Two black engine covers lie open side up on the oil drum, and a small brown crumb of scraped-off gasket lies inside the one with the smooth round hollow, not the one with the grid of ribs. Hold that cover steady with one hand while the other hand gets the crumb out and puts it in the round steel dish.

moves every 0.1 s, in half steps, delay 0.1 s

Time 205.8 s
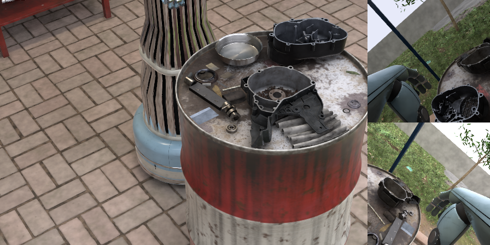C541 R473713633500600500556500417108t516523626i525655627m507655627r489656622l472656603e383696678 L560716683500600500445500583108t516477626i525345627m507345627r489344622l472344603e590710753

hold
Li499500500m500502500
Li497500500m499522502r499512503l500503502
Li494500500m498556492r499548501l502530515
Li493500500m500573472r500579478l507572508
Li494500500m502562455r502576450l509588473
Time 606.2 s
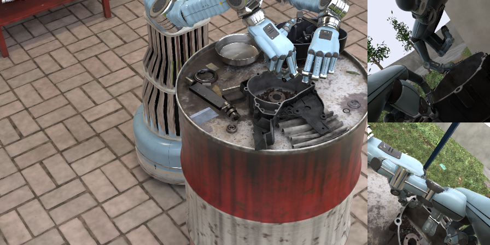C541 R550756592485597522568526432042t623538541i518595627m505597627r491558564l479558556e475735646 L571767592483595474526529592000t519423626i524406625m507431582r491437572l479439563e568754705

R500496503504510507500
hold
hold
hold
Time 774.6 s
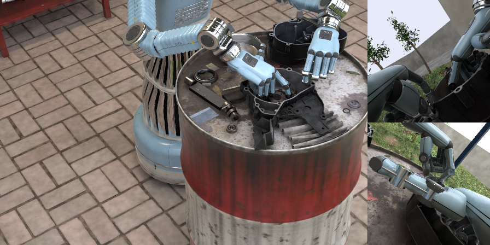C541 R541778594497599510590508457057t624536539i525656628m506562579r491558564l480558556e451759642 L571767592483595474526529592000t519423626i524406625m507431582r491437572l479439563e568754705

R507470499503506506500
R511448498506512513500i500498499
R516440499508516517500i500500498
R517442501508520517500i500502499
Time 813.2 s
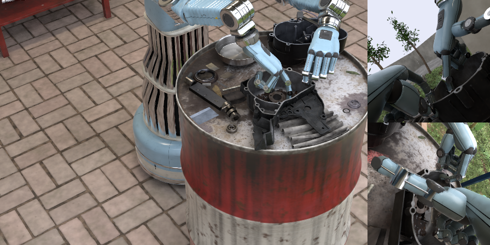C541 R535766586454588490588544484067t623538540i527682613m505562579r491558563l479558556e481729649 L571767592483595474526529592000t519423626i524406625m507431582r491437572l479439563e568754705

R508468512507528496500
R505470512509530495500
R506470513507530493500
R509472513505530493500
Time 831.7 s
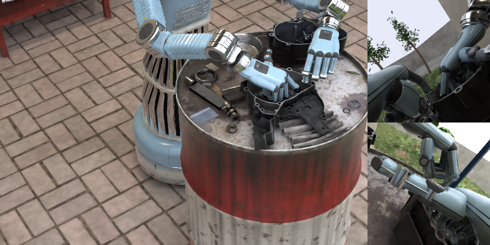C541 R550780590502600510595501469035t623538540i525617627m505562579r491558563l479558556e461757643 L572767592483595474526529592000t519423626i524406625m507431582r491437572l479439563e568754705

Ri500501501
Ri500501501
hold
R499500501i500501500
R500498500499500499500i500501499
R499494499497502494500i500501498
R497486497498502491500i500500498
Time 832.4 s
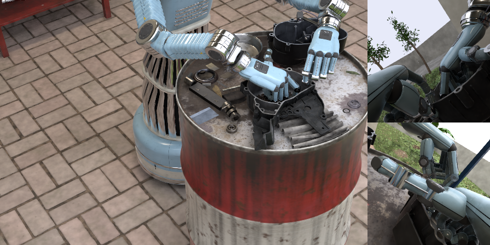C541 R550780590504600509595499469036t623538540i525618627m505562579r491558563l479558556e460758643 L572767592483595474526529592000t519423626i524406625m507431582r491437572l479439563e568754705

R490468492499504493500i500499500
R488448489497508497500
R489442494500514506500
R491448502504518513500
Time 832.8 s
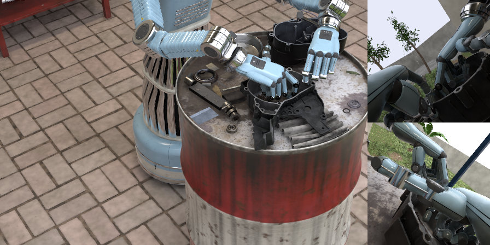C541 R548770588506600507593497463035t623538540i525617627m505562579r491558563l479558556e458754642 L571767592483595474526529592000t519423626i524406625m507431582r491437572l479439563e568754705

R496458504505520514500
R497466506506522516500e513456499
R500472506506522516500
R501472507506522516500
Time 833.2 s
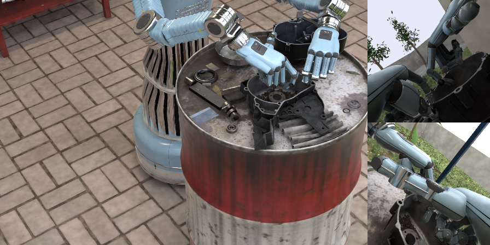C541 R547763589497599511586508450035t623538540i525617627m505562579r491558563l479558556e461745642 L572767592483595474526529592000t519423626i524406625m507431582r491437572l479439563e568754705

R504472507506522516500
R503474506505522514500
R505480506505522512500
R510484508505524512500
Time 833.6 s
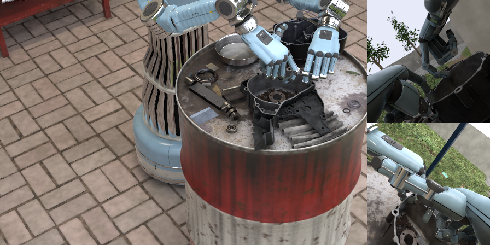C541 R547758590489598517575520437035t623538540i525617627m505562579r491558563l479558556e468737643 L571767592483595474526529592000t519423626i524406625m507431582r491437572l479439563e568754705

R510486508504526510500
R511488509504524510500
R510488508505524509500
R511488506505524509500
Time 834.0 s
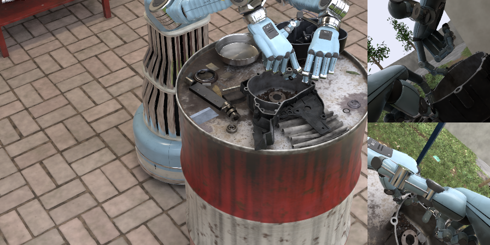C541 R549755592485596525558529424035t623538540i525617627m505562579r491558563l479558556e476732647 L572767592483595474526529592000t519423626i524406625m507431582r491437572l479439563e568754705

R508490506504520507500
R505494506503514506500
R503496503500508503500
hold
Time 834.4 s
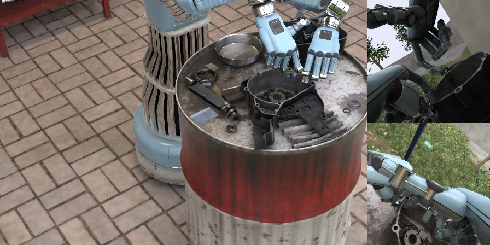C541 R550754593484594529548533418035t623538540i525617627m505562579r491558563l479558556e482728650 L572767592483595474526529592000t519423626i524406625m507431582r491437572l479439563e568754705

hold
hold
Rt489492533i491499500m502507503r499505508l501503507
Rt467487560
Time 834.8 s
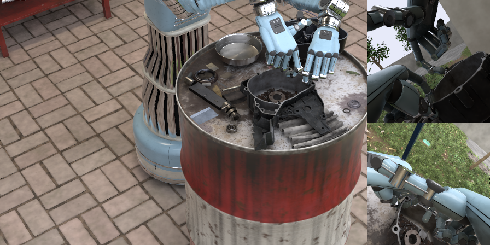C541 R550753593484595528547532418037t622537546i523617627m506564579r491559565l480558557e482728650 L572767592483595474526529592000t519423626i524406625m507431582r491437572l479439563e568754705

Rt439487572
Rt414495555i498496500
Rt422504529i500495500
Rt450506511i500495500
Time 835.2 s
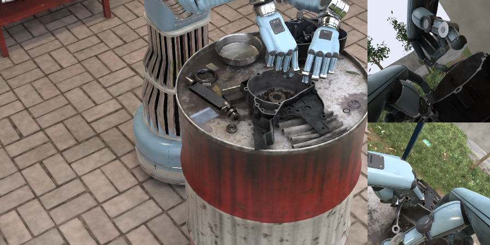C541 R550753593484595528547532418050t537525626i516614627m507569582r490563571l479561563e482728650 L572767592483595474526529592000t519423626i524406625m507431582r491437572l479439563e568754705

Rt479506502i500495500
Ri500495500l501500500
Rt499506500i500495500
Rt500507499i500495500
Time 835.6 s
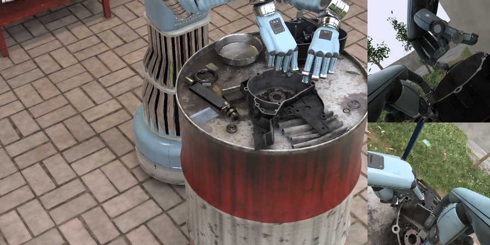C541 R550753593484595528547532418041t516531628i516608627m507569582r490563571l479561563e482728650 L572767592483595474526529592000t519423626i524406625m507431582r491437572l479439563e568754705

Ri500495500
Ri501495500
Rt500504500i501495500
Rt500505500i501495500
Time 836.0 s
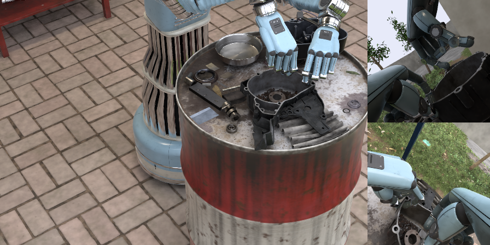C541 R550753593484595528547532418032t516538627i517604627m507569581r490563571l479561563e482728650 L572767592483595474526529592000t519423626i524406625m507431582r491437572l479439563e568754705

Rt500505500i500495500
Rt500505500i500496500
Rt500505500
Rt499505500
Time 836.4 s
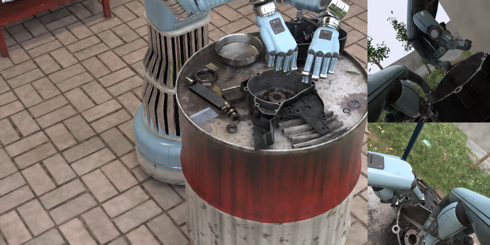C541 R550753593484595528547532418023t517545628i517600627m507569581r490563571l479561563e482728650 L572767592483595474526529592000t519423626i524406625m507431582r491437572l479439563e568754705

Rt499505500
Rt499505500
Rt500505500m500499500
Rt500505500
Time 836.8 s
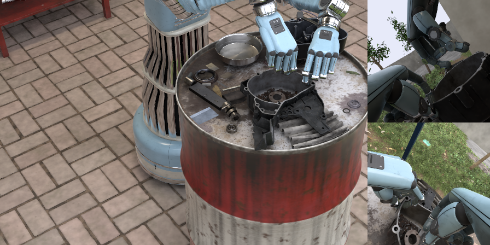C541 R550753593484595528547532418018t517551628i517600627m507570582r490563571l479561563e482728650 L572767592483595474526529592000t519423626i524406625m507431582r491437572l479439563e568754705

Rt500505500
Rt499505500
Rt499505500
Rt499505500
hold
Rt499500500
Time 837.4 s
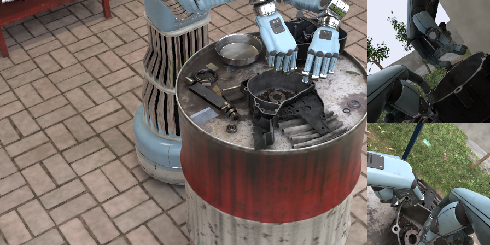C541 R550753593484595528547532418012t517556628i517600627m507570582r490563571l479561563e482728650 L572767592483595474526529592000t519423626i524406625m507431582r491437572l479439563e568754705

Rt499501500i500496499m500499499r500500499l501500499
Rt500507500i502489497m500499496r500500497l501500497
Rt499503499i500499500m500499500r500500501l501500500
Rt499502499r500500501
Rt499501499m500499501
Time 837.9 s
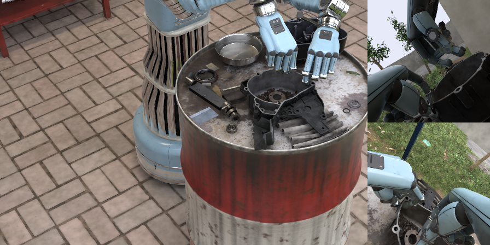C541 R550753593484595528547532418009t517558628i518597627m507570581r490563571l479561563e482728650 L572767592483595474526529592000t519423626i524406625m507431582r491437572l479439563e568754705

Rt499504499
hold
Rt500508499
Rt500515498
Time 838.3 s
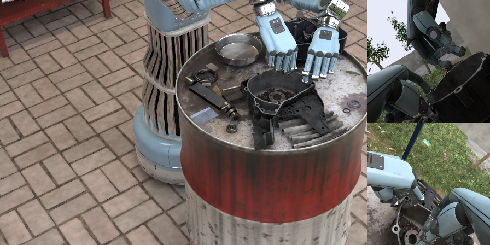C541 R550753593484595528547532418007t517561628i517598627m507570582r491563571l479561563e482728650 L572767592483595474526529592000t519423626i524406625m507431582r491437572l479439563e568754705

Rt499506501
Rt499503500
Rt499505498
Rt499506498
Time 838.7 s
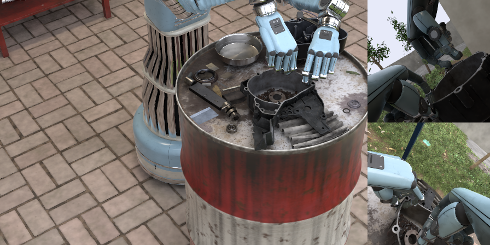C541 R550753593484595528547532418000t518571628i517598627m507569582r491563571l479561563e482728650 L572767592483595474526529592000t519423626i524406625m507431582r491437572l479439563e568754705

hold
Rt499503500m499499501r500498500l501498499
Rt508502500m498503507r500498495l501499495
Rt507486503r500498494l501499495
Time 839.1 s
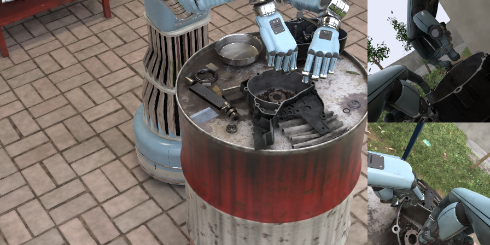C541 R550753593484595528547532418000t519575627i518598627m506569583r491561570l479559562e482728650 L572767592483595474526529592000t519423626i524406625m507431582r491437572l479439563e568754705

Rt506483503m498504507r500498494l501499495
Rt507483503m499504507r500498495
Rt507483501m499505507
Rt507483500m499505507
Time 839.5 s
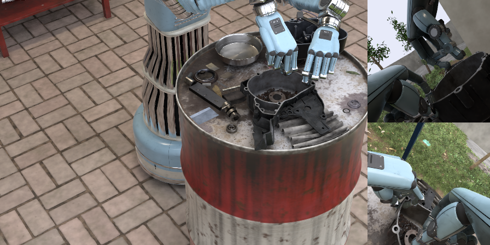C541 R550753593484595528547532418014t529556631i518602628m505571591r491559564l479558556e482728650 L572767592483595474526529592000t519423626i524406625m507431582r491437572l479439563e568754705

Rt507483499m500505507r499499499
Rt507483498m500505507
Rt508483497i499496500m500506507
Rt507483496m500506507
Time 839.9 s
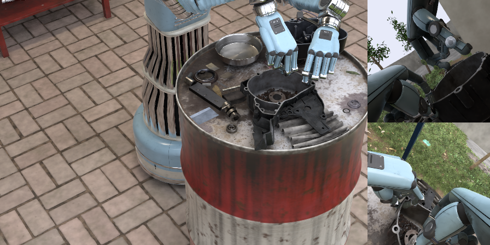C541 R550753593484595528547532418036t538535629i518602628m505573598r491558564l479558556e482728650 L572767592483595474526529592000t519423626i524406625m507431582r491437572l479439563e568754705

Rt508486495m500506507
Rt508493496m500507507
Rt508495497m500507507
Rt508493495m500507507
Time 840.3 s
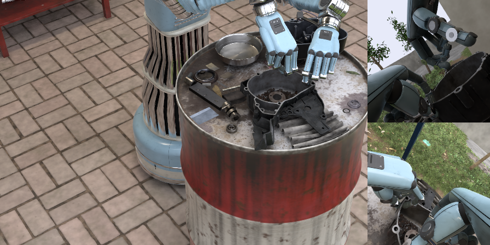C541 R550753593484595528547532418051t548522624i518601628m506578605r491558564l479558556e482728650 L572767592483595474526529592000t519423626i524406625m507431582r491437572l479439563e568754705

Rt508493495m500508506
Rt509496496m500508506
Rt508497496m500508506
Rt508498496
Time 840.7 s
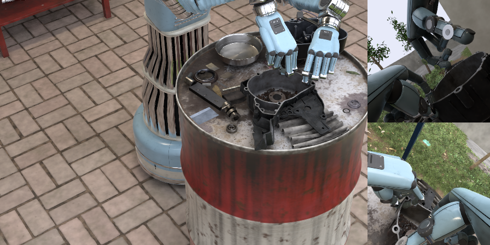C541 R550753593484595528547532418056t559520620i518601628m505585612r491558564l479558556e482728650 L572767592483595474526529592000t519423626i524406625m507431582r491437572l479439563e568754705

Rt508496495m501506505
Rt508498495m501505505
Rt508498495
Rt508498495m501505504
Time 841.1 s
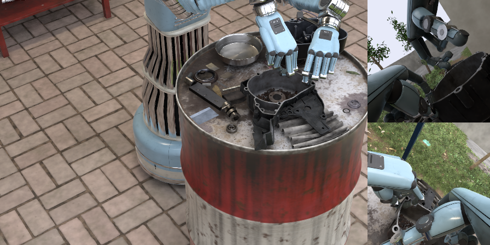C541 R550753593484595528547532418061t569517614i518601628m506588616r491558564l479558556e482728650 L572767592483595474526529592000t519423626i524406625m507431582r491437572l479439563e568754705

Rt508499495m501505504
Rt508499494m501505504
Rt507497494m501505504
Rt507498494m501505504
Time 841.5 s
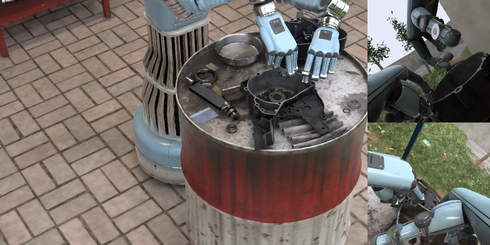C541 R550753593484595528547532418061t580518607i518601628m506590620r491558564l479558556e482728650 L572767592483595474526529592000t519423626i524406625m507431582r491437572l479439563e568754705

Rt507500494m501505504
Rt507500494m501505504
Rt507500494m501505504
Rt507500494m501506504
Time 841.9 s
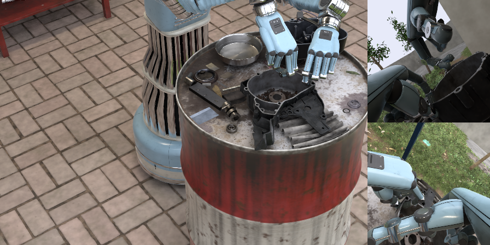C541 R550753593484595528547532418062t588518601i518601628m506591623r491558564l479558556e482728650 L572767592483595474526529592000t519423626i524406625m507431582r491437572l479439563e568754705

Rt507499493m501506504
Rt506500493m501505504
Rt506499492
Rt506499492
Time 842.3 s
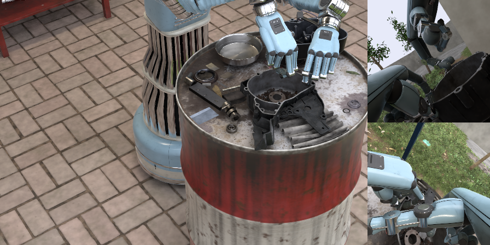C541 R550753593484595528547532418061t596520593i519600628m506595627r491558564l479558556e482728650 L572767592483595474526529592000t519423626i524406625m507431582r491437572l479439563e568754705

Rt506500492
Rt506499492m501502500
Rt505500492
Rt505501492
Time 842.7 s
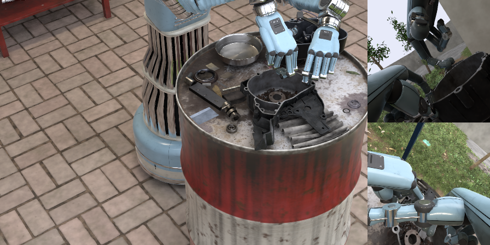C541 R550753593484595528547532418060t604521584i519598628m506597627r491558564l479558556e482728650 L572767592483595474526529592000t519423626i524406625m507431582r491437572l479439563e568754705

Rt505501493
Rt505502493
Rt505501492
Rt504500492
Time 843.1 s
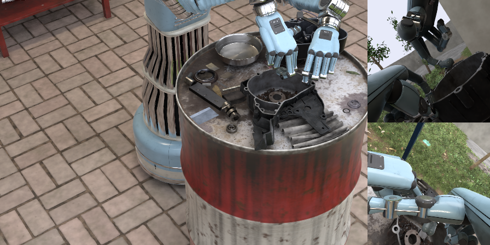C541 R550753593484595528547532418056t612525573i519597627m506599628r491558564l479558556e482728650 L572767592483595474526529592000t519423626i524406625m507431582r491437572l479439563e568754705

Rt504502492
Rt504502492
Rt504502492
Rt504501491
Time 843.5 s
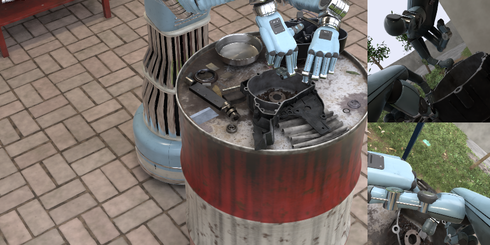C541 R550753593484595528547532418054t616528565i519597627m506599628r491558564l479558556e482728650 L572767592483595474526529592000t519423626i524406625m507431582r491437572l479439563e568754705

Rt503501491
Rt503499490
Rt502498490
Rt502501491
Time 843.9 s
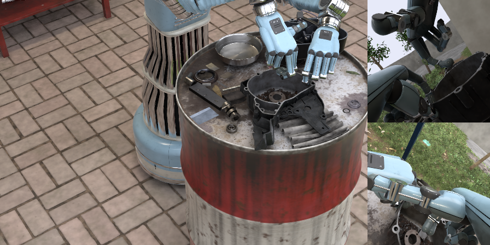C541 R550753593484595528547532418047t621534555i519597627m506599628r491558564l479558556e482728650 L572767592483595474526529592000t519423626i524406625m507431582r491437572l479439563e568754705

Rt502499490
Rt502503491
Rt502504492
Rt501500493
